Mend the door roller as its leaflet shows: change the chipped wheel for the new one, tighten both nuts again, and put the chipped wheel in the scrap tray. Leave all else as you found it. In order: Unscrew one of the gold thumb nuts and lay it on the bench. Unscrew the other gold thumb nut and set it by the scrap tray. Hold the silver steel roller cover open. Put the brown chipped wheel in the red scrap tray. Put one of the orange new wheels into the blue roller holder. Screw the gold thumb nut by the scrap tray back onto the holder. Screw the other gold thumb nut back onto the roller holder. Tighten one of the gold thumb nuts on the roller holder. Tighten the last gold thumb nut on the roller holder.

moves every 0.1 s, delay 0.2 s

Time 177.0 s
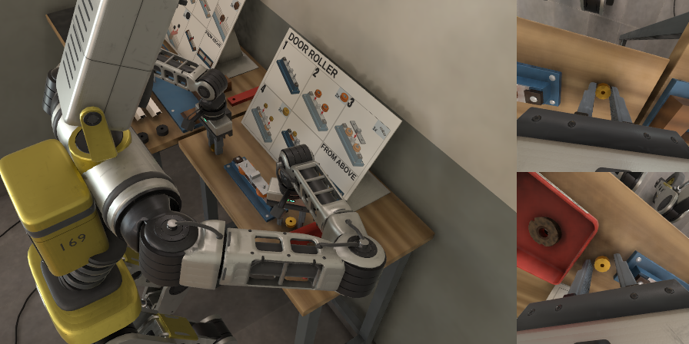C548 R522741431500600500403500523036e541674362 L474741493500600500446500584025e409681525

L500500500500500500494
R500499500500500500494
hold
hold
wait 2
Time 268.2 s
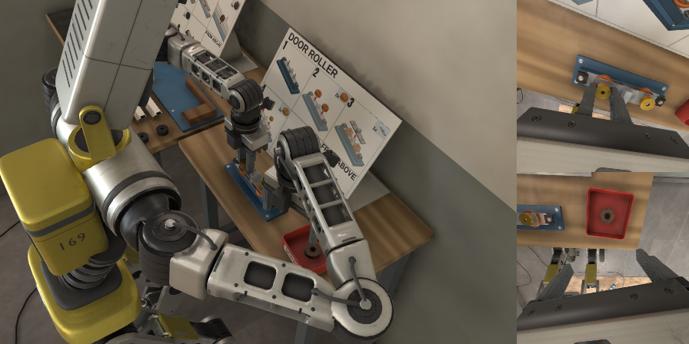C548 R518704404499600500573500431110e538666337 L495728467500600500549500413024e443671517

hold
hold
L500501500500500500514
L500500500500500500509
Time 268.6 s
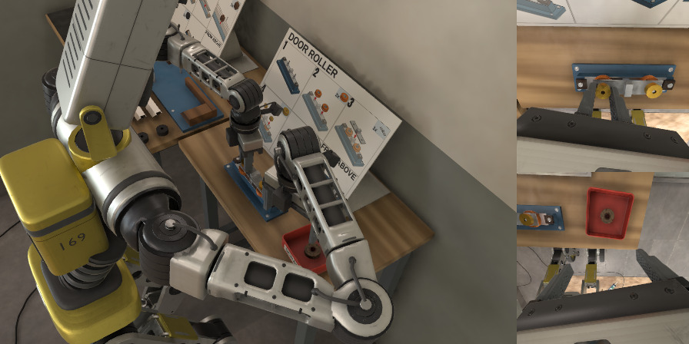C548 R518704404499600500573500431110e538666337 L495728467500600500533500406024e443671517

hold
hold
L500499500500497500500
L501500500500487500500
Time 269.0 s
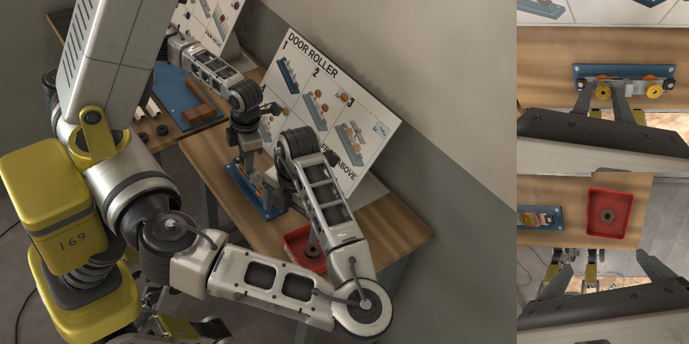C548 R518704404500600500573500431110e538666337 L495728467500600500533500406033e443671517

L501500500500474500500
L500500500500461500500e500500500
L500500501500451500500
L500500501500446500500
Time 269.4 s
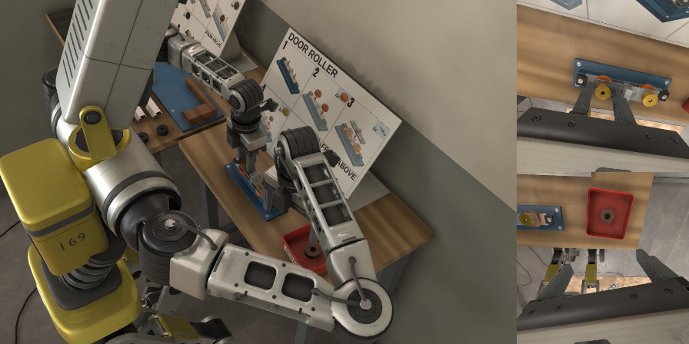C548 R518704404500600500573500431110e538666337 L495728467500600500565500424033e443671517

L500500500500445500500
L500500500500445500500
L500500500500445500500e500503500
L500500500500445500500
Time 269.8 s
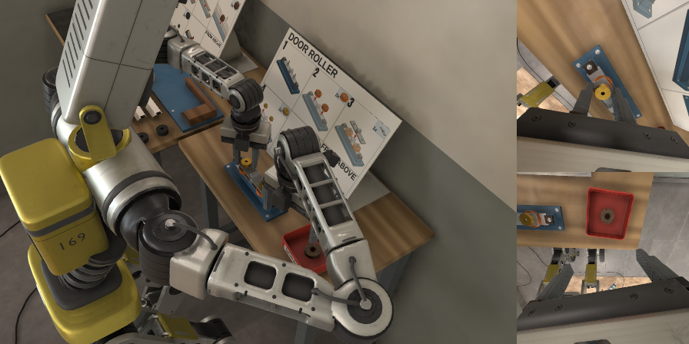C548 R518704404500600500573500431110e538666337 L495728468500600500599500486033e442673517

L500500500500445500500
L499500500500446500500
L499500500500446500500
L500501500500445501500e500503499
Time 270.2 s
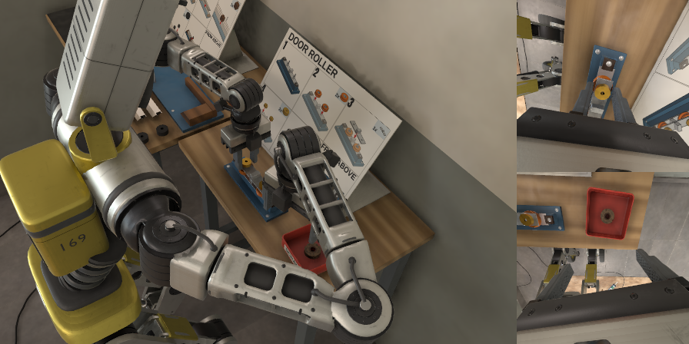C548 R518704404500600500573500431110e538666337 L495728468500600500577500564033e442675517

L501500500500445500500
L501500499500445500500
L500500499500445500500
L500500500500445500500
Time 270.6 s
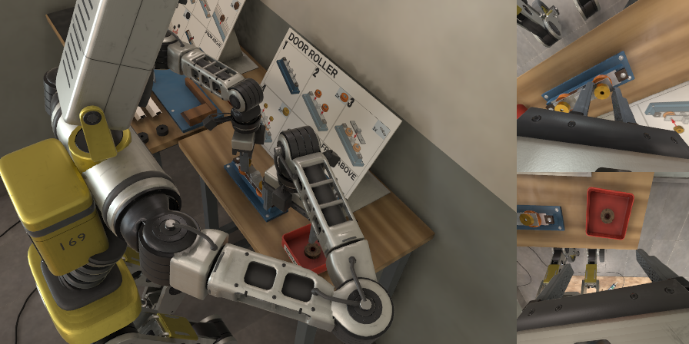C548 R518704404499600500573500431110e538666337 L495728468500600500505500600033e442677516

L500500500500446500500
L500500500500446500500e500505499
L500500500500447500500
L500500500500455500500
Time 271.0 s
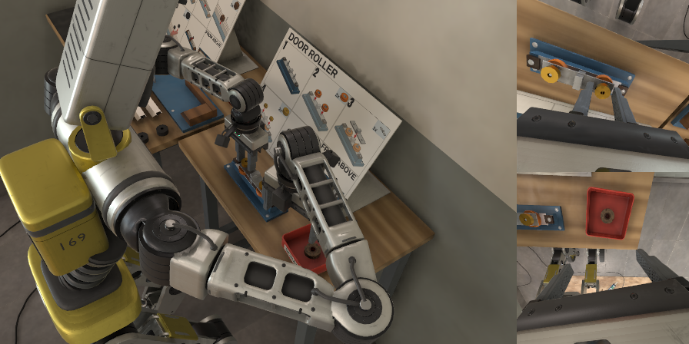C548 R518704404499600500573500431110e538666337 L495728467500600500430500572033e442681516

L500500500500467500500
L500500500500482500500
L500500500500494500500
hold
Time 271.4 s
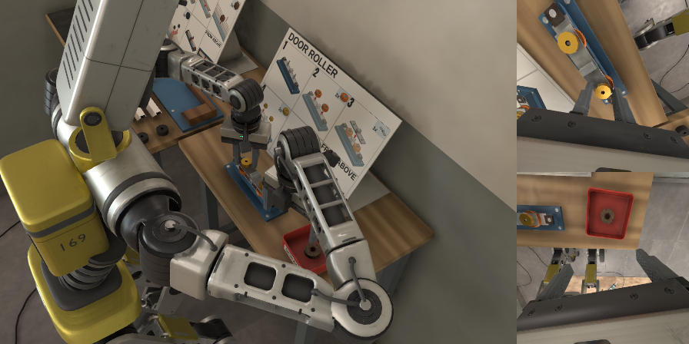C548 R518704404500600500573500431110e538666337 L495728467500600500402500520033e442683515

hold
L500500500500500500487
hold
hold
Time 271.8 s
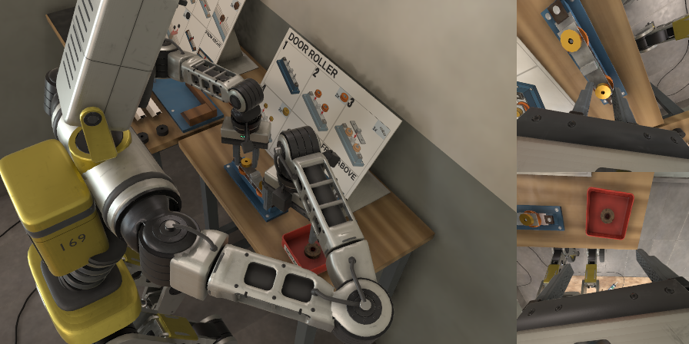C548 R518704404500600500573500431110e538666337 L495728467500600500402500518032e442683515

hold
L500500500500500500495
L499501500
L499501500500507500500
L500501499500519500500
L500501499500533500500
L499501500500546500500e500491502
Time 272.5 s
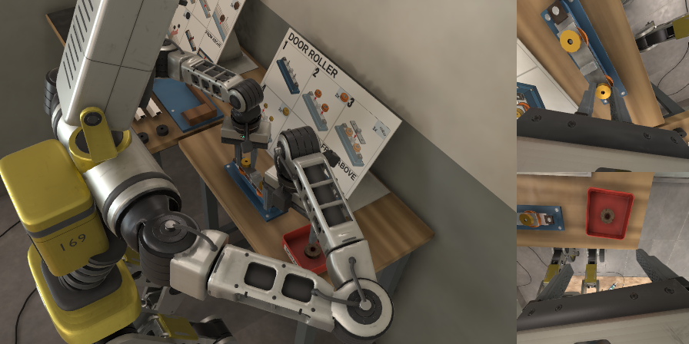C548 R518704404499600500573500431110e538666337 L495728467500600500403500525024e442683515

L499501500500553500500
L499501500500555500500
L499501500500555500500
L499501500500555500500
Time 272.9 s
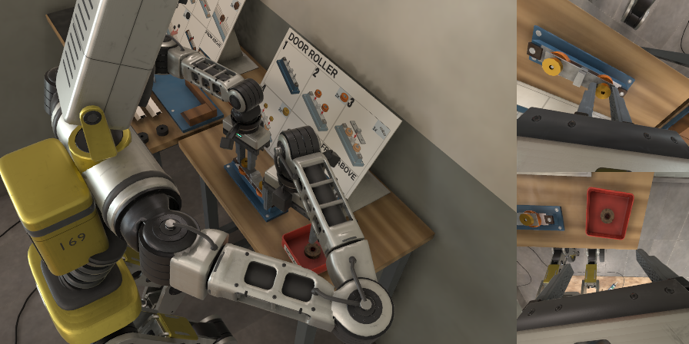C548 R518704404499600500573500431110e538666337 L495728467500600500434500575024e442680516

L499501500500555501500
L499501500500554501500
L499501500500554500500e501492502
L499501500500555500500
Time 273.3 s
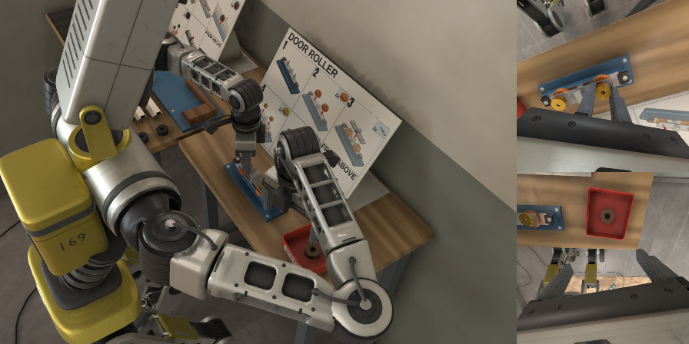C548 R518704404499600500573500431110e538666337 L495728467500600500521500598024e442678516

L499501500500555500500
L499501501500555500500
L499501501501555500500
L499501501501555500500e501493500
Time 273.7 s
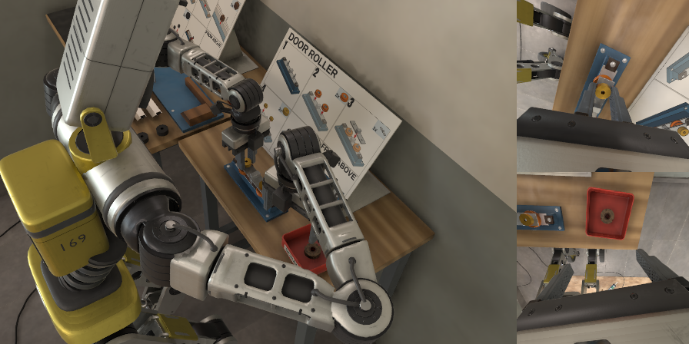C548 R518704404500600500573500431110e538666337 L495728467500600500586500551024e442675517

L499501501500555500500
L499501501500555500500
L500501501501554500500
L500501501501554500500
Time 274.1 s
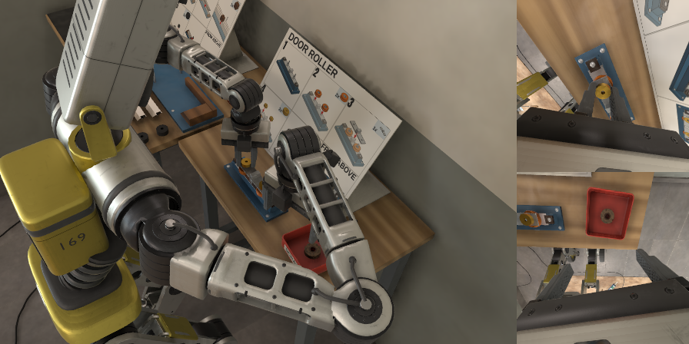C548 R518704404499600500573500431110e538666337 L495728467500600500598500480024e442673517

L500501501500549500500
L500501501500540500500
L500501501500526500500e501495500
L500501501500511500500
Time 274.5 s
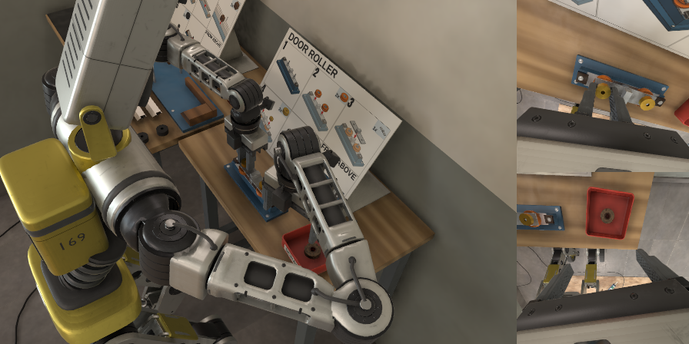C548 R518704404499600500573500431110e538666337 L495728467500600500555500416024e443672517

hold
hold
L500501501501500500514
L500501501501500500509
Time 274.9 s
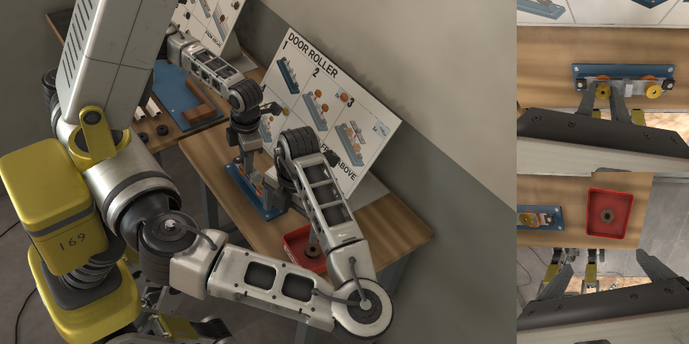C548 R518704404500600500573500431110e538666337 L495728467500600500533500406024e443670517

L500499500500497500500
L500499499500487500500
L500499499500474500500
L500500500500461500500
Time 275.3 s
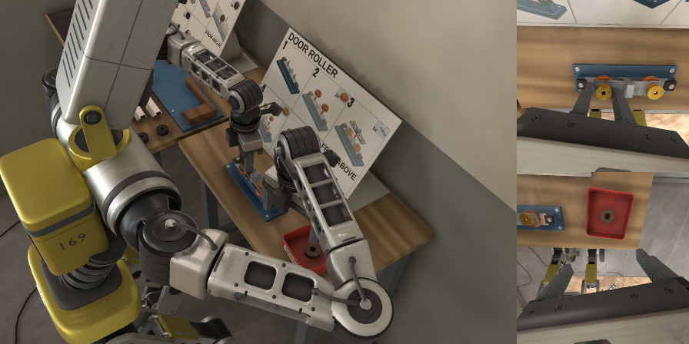C548 R518704404500600500573500431110e538666337 L495728468500600500537500407033e443670517

L500500500500451500500
L501500500500446500500
L501500500500445500500e500502500
L500500500500445500500
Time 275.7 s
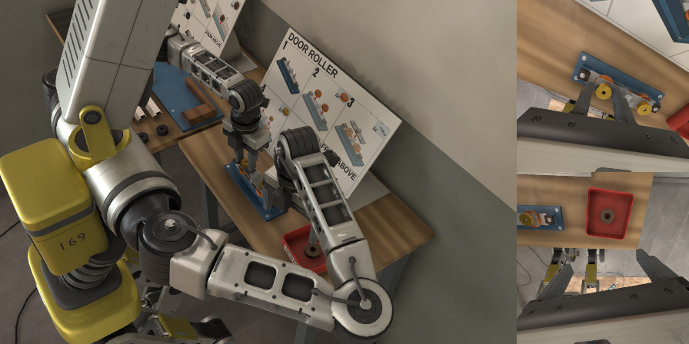C548 R518704404500600500573500431110e538666337 L495728467500600500579500438033e443672517

L500500500500445500500
L500500500500445500500
L500501501500445500500
L500500500500446500500
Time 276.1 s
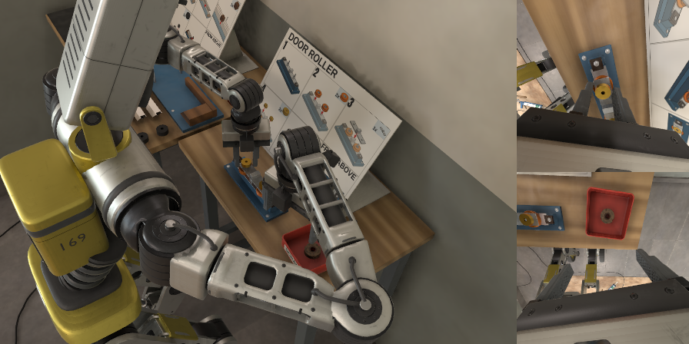C548 R518704404500600500573500431110e538666337 L495728467500600500599500517033e443674517

L500500500500446500500e500503499
L500500500500445500500
L500500500500445500500
L500501500500445500500
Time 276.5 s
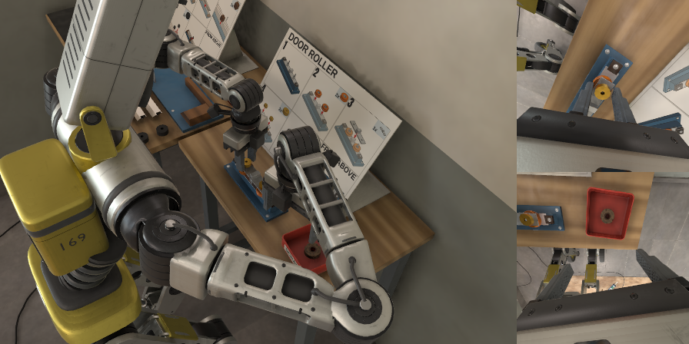C548 R518704404500600500573500431110e538666337 L495728467500600500555500584033e442676517

L500501500500445500500
L500500500500445500500e500504499
L500500500500446500500
L500499500500446500500
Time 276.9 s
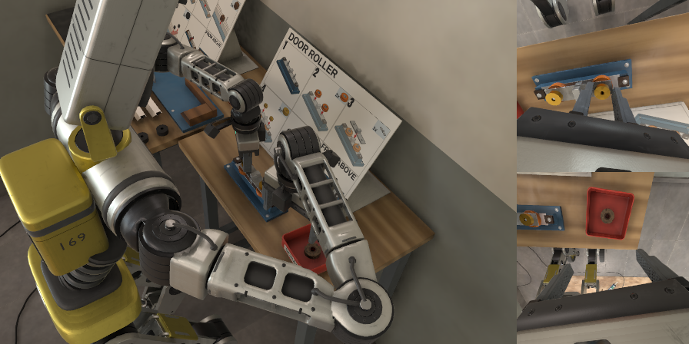C548 R518704404499600500573500431110e538666337 L495728468500600500474500597033e442679516

L500500500500447500500
L500500499500455500500
L500500499500467500500
L500500500500482500500
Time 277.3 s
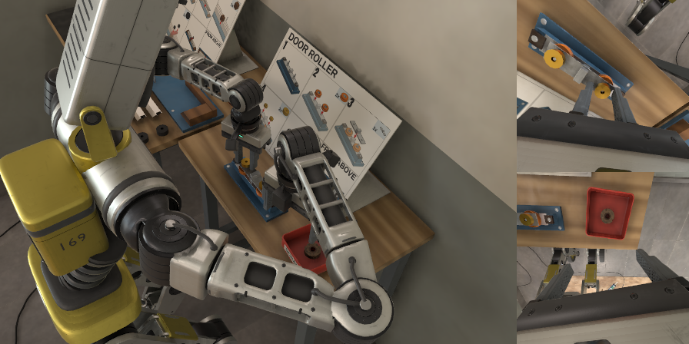C548 R518704404500600500573500431110e538666337 L495728468500600500408500540033e442683515

hold
hold
hold
L500500500500500500487
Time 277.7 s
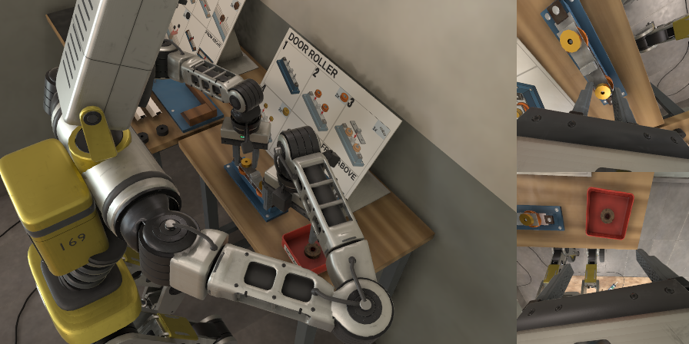C548 R518704404500600500573500431110e538666337 L495728467500600500402500518033e442684515

hold
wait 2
L500500500500500500495
L500501500e500496501
L500501500500507500500
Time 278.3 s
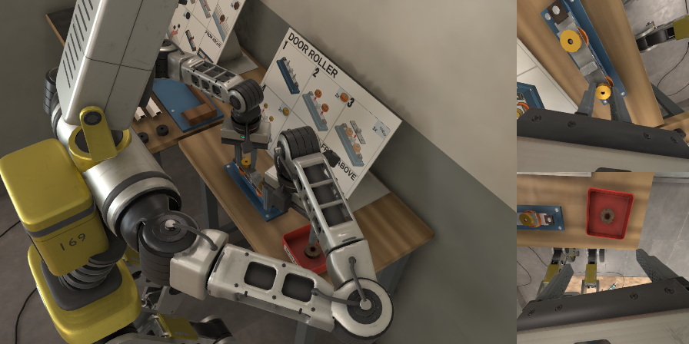C548 R518704404500600500573500431110e538666337 L495728467500600500402500518025e442684515

L500501500500519500500
L500501500500533500500
L500501500500545500500
L500501500500552500500
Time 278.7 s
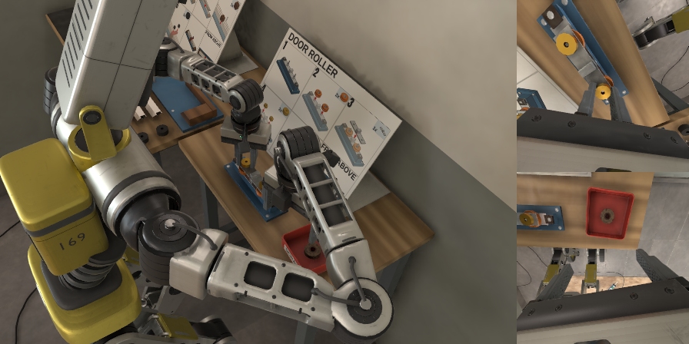C548 R518704404500600500573500431110e538666337 L495728467500600500407500537024e442682515

L500501500500555500500
L499501500500555500500
L499501500500555500500e501491502
L499501500500555500500
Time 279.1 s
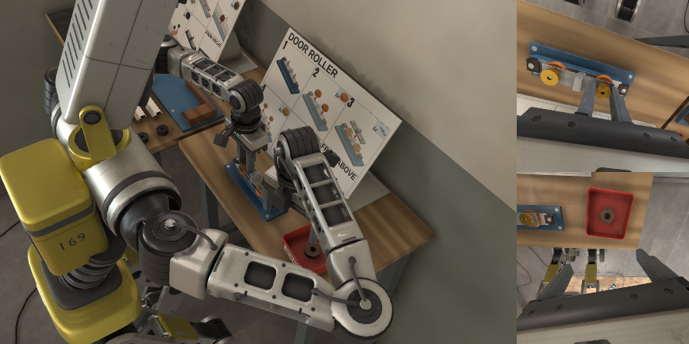C548 R518704404500600500573500431110e538666337 L495728467500600500451500587024e442680516

L499501500500555500500
L499501500500555500500
L499501500500555501500
L499501500500555501500
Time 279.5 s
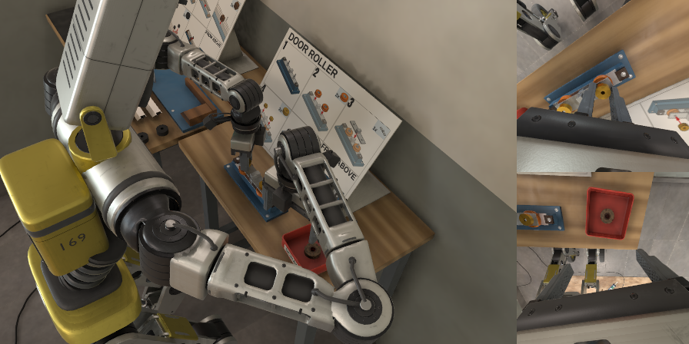C548 R518704404499600500573500431110e538666337 L495728467500600500541500591024e442676517

L499501500500555500500
L499500500500555500500e501492501
L499500500500554500500
L499500500500554500500
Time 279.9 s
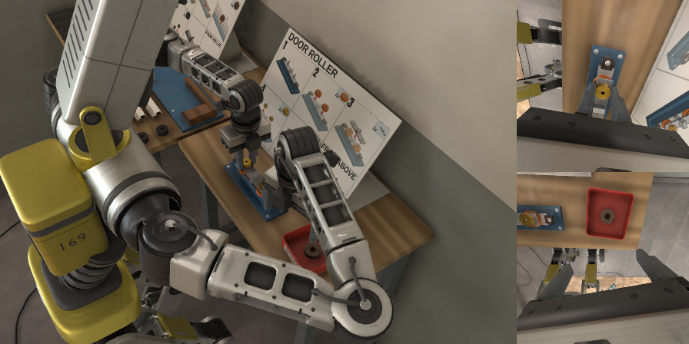C548 R518704404500600500573500431110e538666337 L495728467500600500591500541024e442675517

L499500501500555500500
L500500501500555500500
L500500501500555500500
L500500501500549500500e501493501
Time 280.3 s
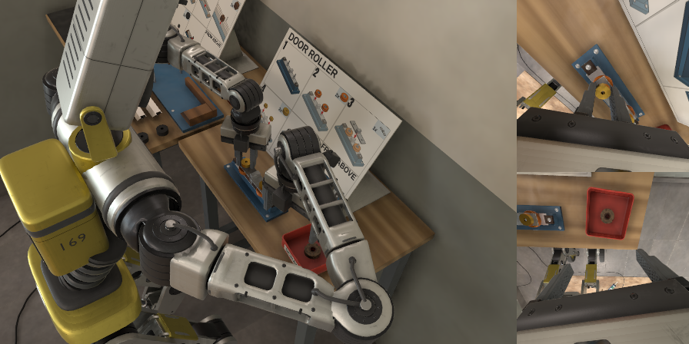C548 R518704404499600500573500431110e538666337 L495728467500600500587500451024e443672517

L500500501500539500500
L500500501500526500500
L500500501500512500500
hold
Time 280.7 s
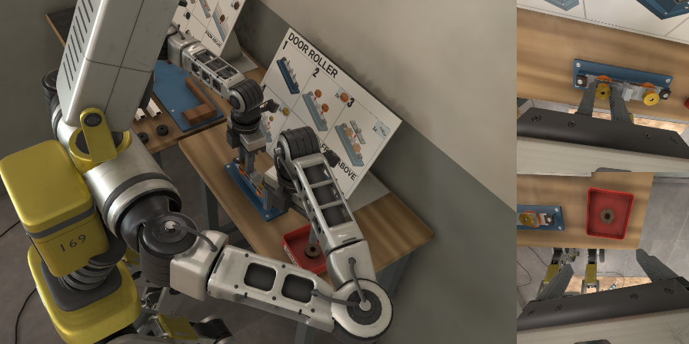C548 R518704404500600500573500431110e538666337 L495728467500600500539500408024e443670517

hold
L500500501500499500514
L500500500500499500509
hold
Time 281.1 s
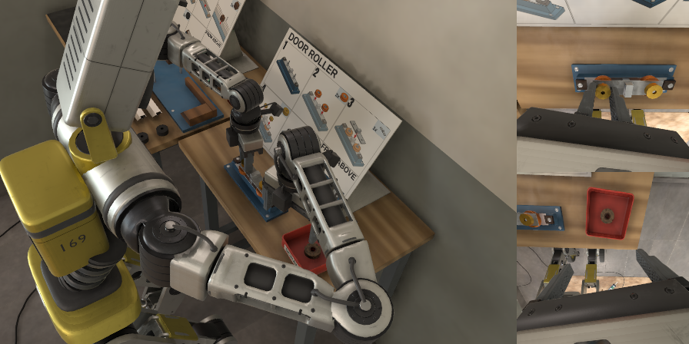C548 R518704404500600500573500431110e538666337 L495728467500600500533500406024e443670517

L500500500
L500500500500498500500
L500500500500487500500
L500500500500474500500
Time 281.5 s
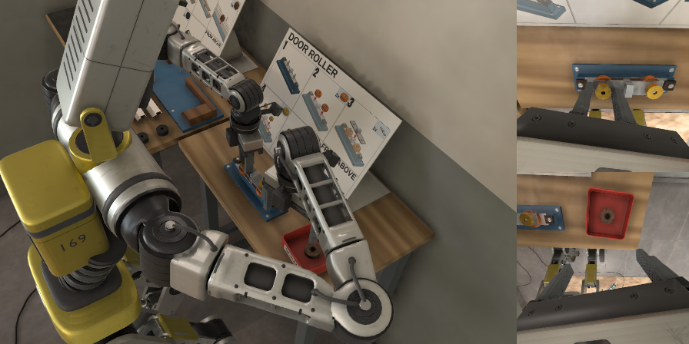C548 R518704404500600500573500431110e538666337 L495728468500600500534500406033e443670517

L500500500500461500500
L500500500501450500500
L500500500501446500500
L500500500500446500500e500502499
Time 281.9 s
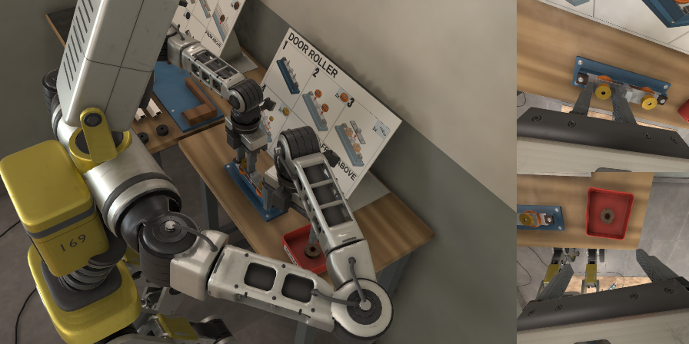C548 R518704404499600500573500431110e538666337 L495728468500600500572500431033e443672517

L500500500500445500500
L500500500500445500500
L500500499500445500500
L500500500500445500500
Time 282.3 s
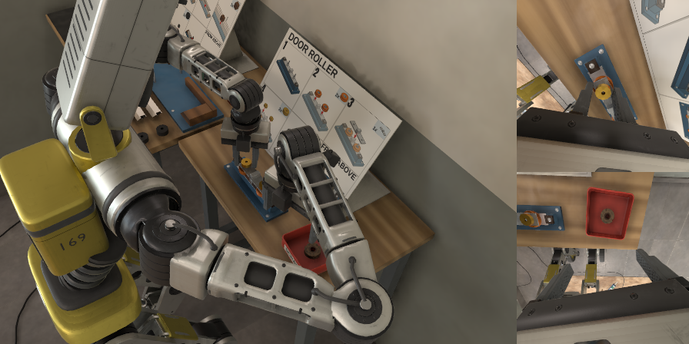C548 R518704404499600500573500431110e538666337 L495728467500600500600500507033e442674517

L500500500500446500500e500503499
L500500500500446500500
L500500500500445500500
L500500500500445500500
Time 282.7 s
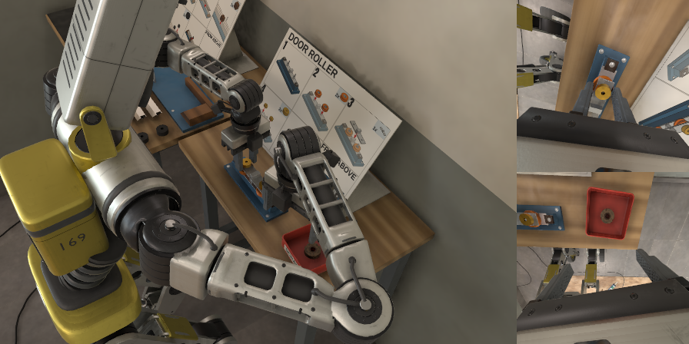C548 R518704404500600500573500431110e538666337 L495728467500600500563500578033e442676517

L501500500500445500500
L500500500500445500500e500504499
L500500500500445500500
L500500500500446500500
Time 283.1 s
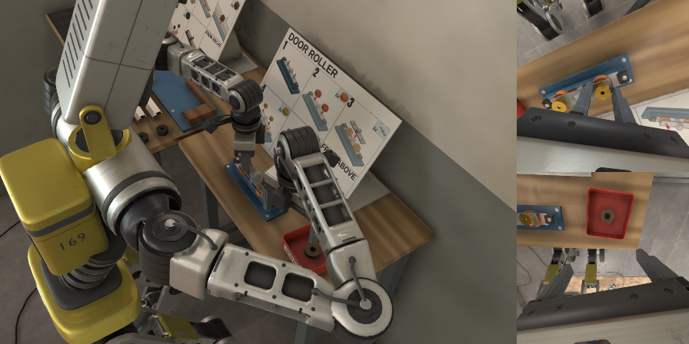C548 R518704404499600500573500431110e538666337 L495728467500600500495500600033e442678516

L500501500500446500500
L500500500500447500500
L500500500500455500500e500503499
L500500500500467500500
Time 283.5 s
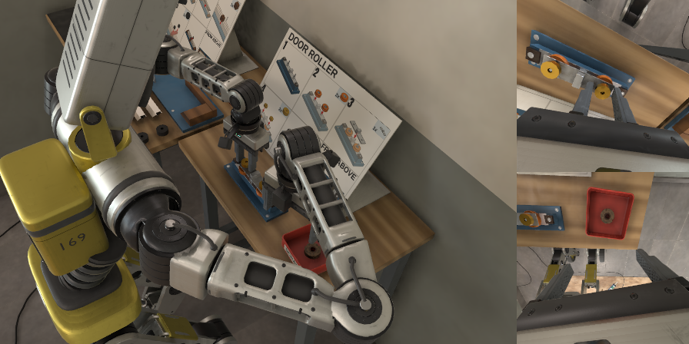C548 R518704404499600500573500431110e538666337 L495728468500600500423500564033e442681515

L500500500500482500500
L500500500500494500500
hold
hold
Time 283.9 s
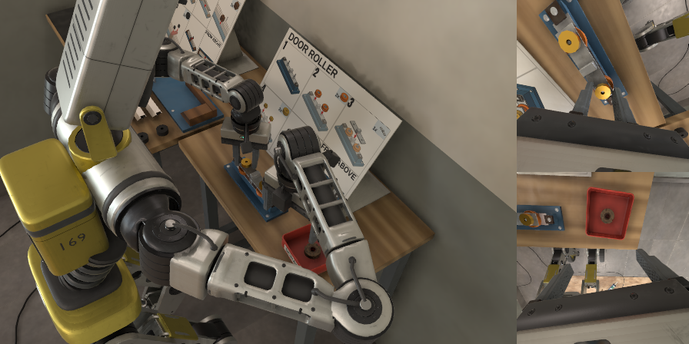C548 R518704404500600500573500431110e538666337 L495728467500600500402500518033e442683515

L500500500500500500487
hold
hold
hold
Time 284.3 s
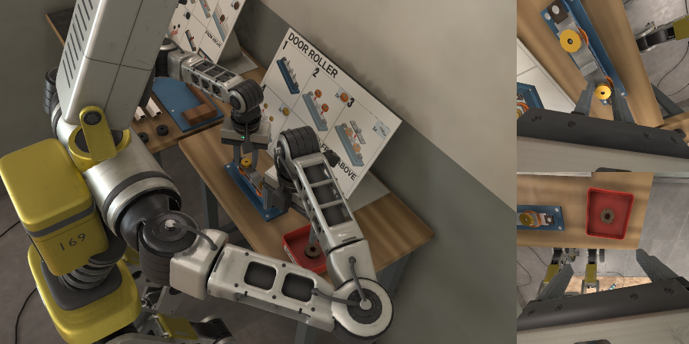C548 R518704404500600500573500431110e538666337 L495728467500600500402500518025e442683515

L500500500500500500495
hold
L500501500500507500500
L500501500500519500500
L500501500500533500500
L500501500500546500500
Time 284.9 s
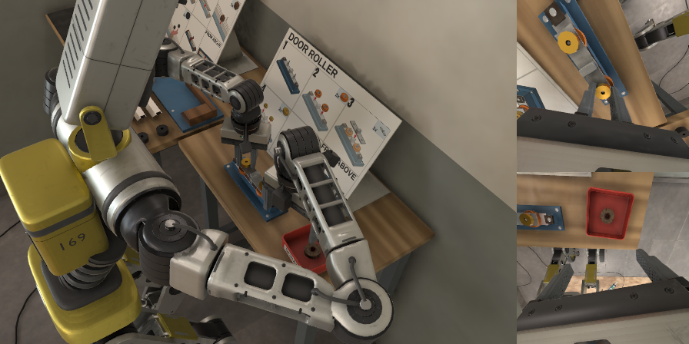C548 R518704404500600500573500431110e538666337 L495728467500600500403500526024e442682515

L500501500500553500500
L499501500500554500500
L499501500500554500500e500491502
L499501500500555500500
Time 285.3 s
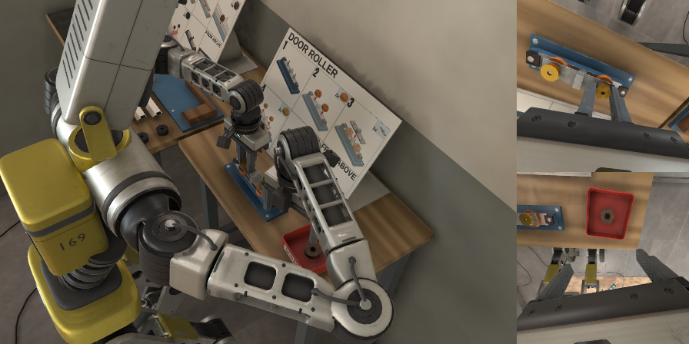C548 R518704404500600500573500431110e538666337 L495728467500600500442500582024e442681516

L499501500500555500500
L499501500500555501500
L499501500500555501500
L499501500500555500500
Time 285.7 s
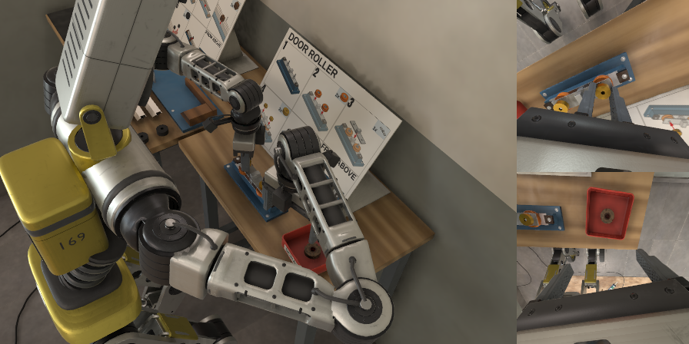C548 R518704404499600500573500431110e538666337 L495728467500600500521500598024e442677516

L499501500500555500500
L499501500500555500500e502492501
L499501500500555500500
L499501500500555500500
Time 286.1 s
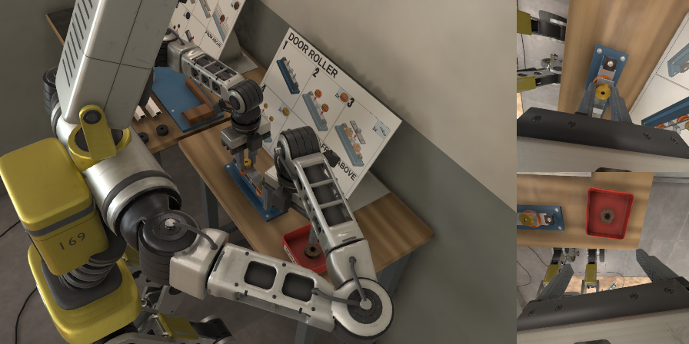C548 R518704404500600500573500431110e538666337 L495728467500600500591500541024e442674517

L499500500500555500500
L500500500500555500500
L500500500500554500500
L500500500500554500500e501493500
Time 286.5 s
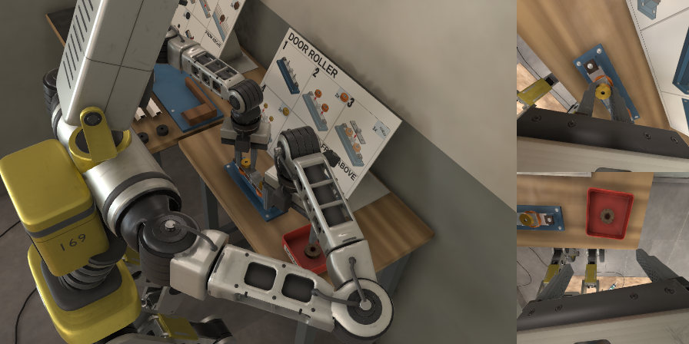C548 R518704404500600500573500431110e538666337 L495728467500600500592500460024e443673517

L500500500500549500500
L499500500500540500500
L499500500500526500500
L499500500500511500500
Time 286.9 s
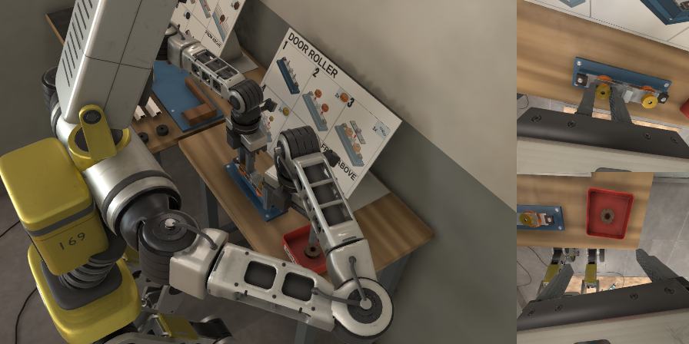C548 R518704404499600500573500431110e538666337 L495728467500600500543500410024e443670517

L499500500500503500500
hold
hold
L500500500500499500515
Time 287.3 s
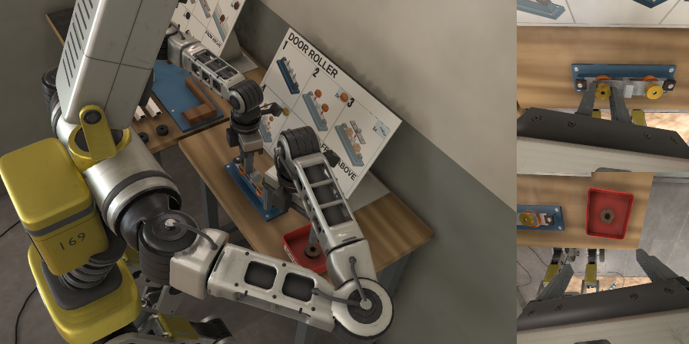C548 R518704404499600500573500431110e538666337 L495728467500600500533500406024e443670517

L500501500500499500509
hold
L500500500
L500499500500493500500
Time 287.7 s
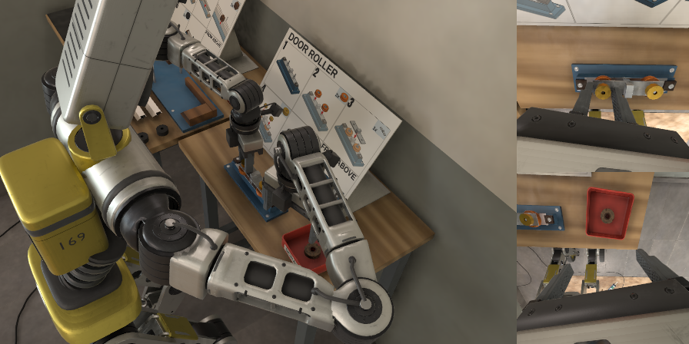C548 R518704404500600500573500431110e538666337 L495729467500600500534500406033e443671517

L500499500500481500500
L500500500500467500500
L500500500500455500500
L500500500500448500500e500501500
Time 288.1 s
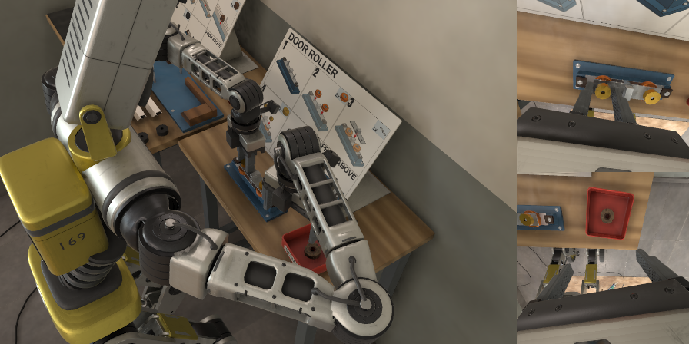C548 R518704404500600500573500431110e538666337 L495728467500600500558500419033e443671517

L500500500501446500500
L500500500501445500500
L500500500500445500500
L500500501500445500500
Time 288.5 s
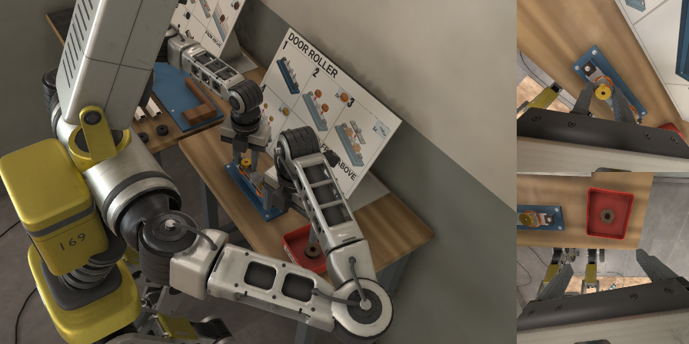C548 R518704404499600500573500431110e538666337 L495728467500600500599500486033e443673517

L500500501500445500500e500503500
L501500500500446500500
L500500499500446500500
L500500499500445500500
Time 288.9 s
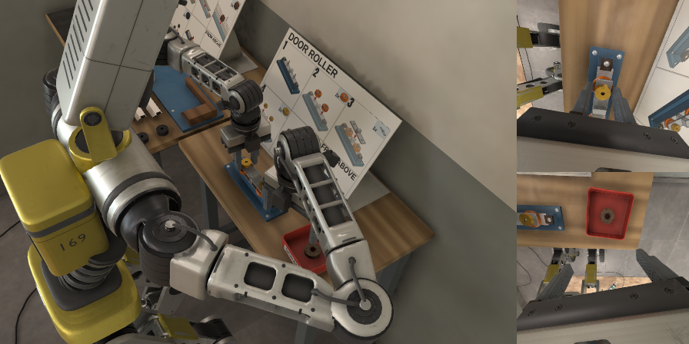C548 R518704404500600500573500431110e538666337 L495729468500600500583500555033e442674517

L500500500500445500500
L500500500500445500500
L500500500500445500500e499504499
L500501500500446500500
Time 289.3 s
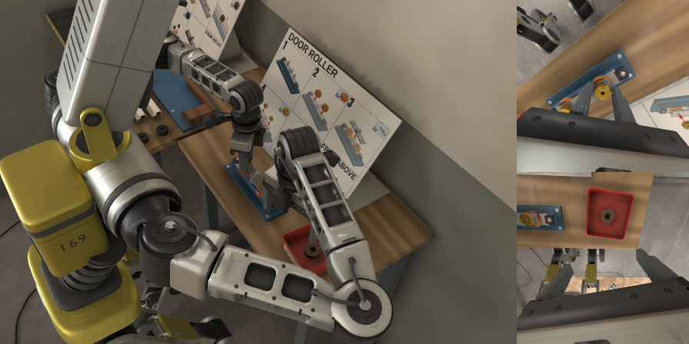C548 R518704404500600500573500431110e538666337 L495728467500600500516500599033e442677516

L500500500500446500500
L500500500500445500500
L500500500500445500500
L500500500500451500500e499504499
